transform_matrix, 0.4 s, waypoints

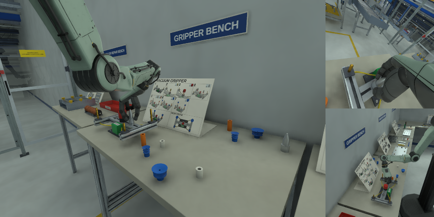R 556 84 951, -1 0 -100, -10 100 0, 24, tips 19 33 148, 31 77 150, 8 75 150, -13 49 80. Base. Camera -126 -319 1193, 92 31 -26, 30 -95 -7
matrix: -0.995 -0.097 -0.007 0.556 -0.097 0.995 -0.003 0.084 0.007 -0.002 -1.000 0.951; gripper: 0.024; thumb: 0.019 0.033 0.148; index: 0.031 0.077 0.150; middle: 0.008 0.075 0.150; ring: -0.013 0.049 0.080
base: 0.000 0.000 0.000

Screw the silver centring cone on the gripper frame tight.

matrix: -0.903 0.430 0.002 0.555 0.430 0.903 0.001 0.084 -0.002 0.002 -1.000 0.950; gripper: 0.004; thumb: 0.021 0.058 0.141; index: 0.029 0.065 0.146; middle: 0.007 0.062 0.145; ring: -0.013 0.049 0.076
